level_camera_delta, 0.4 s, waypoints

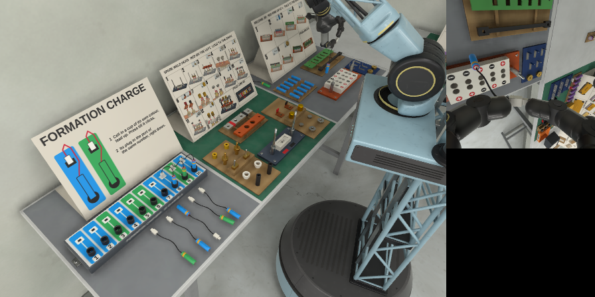R 512 706 1416, 56 79 25, 55 -58 61, 16, tips 0 -23 158, 30 101 173, 0 16 161, -30 100 173. Base. Camera 915, 0 70 71, 100 -1 0

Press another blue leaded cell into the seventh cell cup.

R500497500500500500485t500504498i500500500m500493497r500500500
